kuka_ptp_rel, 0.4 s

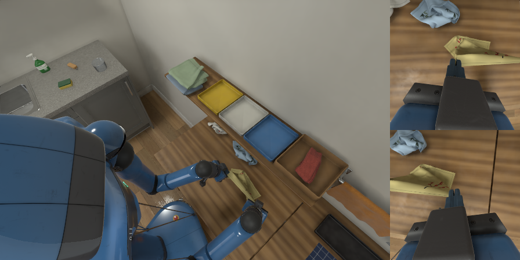R joints -10 6 121 10 -96 -15, 529 -97 157, 47 25 -85, 48 -88 0, 2. L joints -22 -2 130 -13 -98 18, 476 108 158, 53 2 -85, 3 -100 -1, 2. Torso joints 658. Base. Camera 260 -185 1138, 15 52 -84, 91 -41 -9

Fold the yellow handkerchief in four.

R: PTP_REL {A1 0.68, A2 -5.00, A3 0.67, A4 -0.06, A5 1.13, A6 -2.03}
R: GRIP(0.0)
L: PTP_REL {A1 -2.92, A2 -4.69, A3 -0.43, A4 0.40, A5 2.08, A6 2.54}
L: GRIP(0.0)
